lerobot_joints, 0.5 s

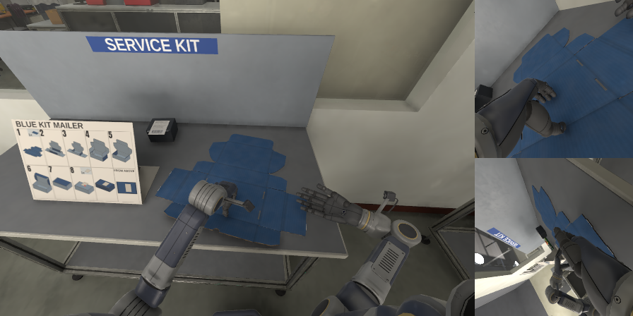R joints 20 12 34 81 83 -108 69, 444 -267 994, 28 78 56, 58 32 -74, 28, tips 55 104 74, 26 141 100, 4 154 102, -18 145 97, -39 120 88. L joints -1 19 -31 98 0 -78 16, 480 7 871, 0 0 -100, -95 32 0, 60, tips 15 -10 124, 21 -85 125, 4 -84 125, -12 -85 122, -27 -84 111. Torso joints 611. Base. Camera 114 -5 1475, 71 -3 -71, -5 -100 0
{"right_j1.pos": 20.0, "right_j2.pos": 12.3, "right_j3.pos": 33.5, "right_j4.pos": 80.7, "right_j5.pos": 83.4, "right_j6.pos": -108.1, "right_j7.pos": 69.3, "right_grip.pos": 30, "right_thumb_x.pos": 55.3, "right_thumb_y.pos": 103.9, "right_thumb_z.pos": 74.4, "right_index_x.pos": 26.5, "right_index_y.pos": 141.2, "right_index_z.pos": 100.0, "right_middle_x.pos": 4.0, "right_middle_y.pos": 153.6, "right_middle_z.pos": 102.3, "right_ring_x.pos": -18.0, "right_ring_y.pos": 144.6, "right_ring_z.pos": 97.1, "right_little_x.pos": -39.5, "right_little_y.pos": 120.5, "right_little_z.pos": 88.4, "left_j1.pos": -1.4, "left_j2.pos": 18.7, "left_j3.pos": -31.5, "left_j4.pos": 97.5, "left_j5.pos": 0.3, "left_j6.pos": -77.5, "left_j7.pos": 15.9, "left_grip.pos": 62, "left_thumb_x.pos": 14.9, "left_thumb_y.pos": -9.9, "left_thumb_z.pos": 124.4, "left_index_x.pos": 21.2, "left_index_y.pos": -84.5, "left_index_z.pos": 125.5, "left_middle_x.pos": 4.2, "left_middle_y.pos": -84.4, "left_middle_z.pos": 125.2, "left_ring_x.pos": -12.2, "left_ring_y.pos": -84.8, "left_ring_z.pos": 121.7, "left_little_x.pos": -26.5, "left_little_y.pos": -83.6, "left_little_z.pos": 110.7, "t1.pos": 610.7, "forward.pos": 0.0, "left.pos": 0.0, "turn_left.pos": 0.0}

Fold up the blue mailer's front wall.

{"right_j1.pos": 20.0, "right_j2.pos": 12.4, "right_j3.pos": 33.5, "right_j4.pos": 80.6, "right_j5.pos": 83.4, "right_j6.pos": -108.0, "right_j7.pos": 69.3, "right_grip.pos": 30, "right_thumb_x.pos": 55.1, "right_thumb_y.pos": 104.0, "right_thumb_z.pos": 74.3, "right_index_x.pos": 27.2, "right_index_y.pos": 143.9, "right_index_z.pos": 96.4, "right_middle_x.pos": 4.1, "right_middle_y.pos": 152.9, "right_middle_z.pos": 102.7, "right_ring_x.pos": -18.1, "right_ring_y.pos": 144.6, "right_ring_z.pos": 97.0, "right_little_x.pos": -39.5, "right_little_y.pos": 123.2, "right_little_z.pos": 84.7, "left_j1.pos": -1.3, "left_j2.pos": 18.0, "left_j3.pos": -31.5, "left_j4.pos": 96.4, "left_j5.pos": 0.0, "left_j6.pos": -75.8, "left_j7.pos": 15.8, "left_grip.pos": 63, "left_thumb_x.pos": 15.0, "left_thumb_y.pos": -9.1, "left_thumb_z.pos": 124.4, "left_index_x.pos": 21.1, "left_index_y.pos": -84.9, "left_index_z.pos": 125.5, "left_middle_x.pos": 4.2, "left_middle_y.pos": -83.5, "left_middle_z.pos": 125.2, "left_ring_x.pos": -12.3, "left_ring_y.pos": -84.6, "left_ring_z.pos": 121.7, "left_little_x.pos": -27.8, "left_little_y.pos": -87.9, "left_little_z.pos": 109.1, "t1.pos": 610.7, "forward.pos": -0.2, "left.pos": 0.2, "turn_left.pos": 0.0}
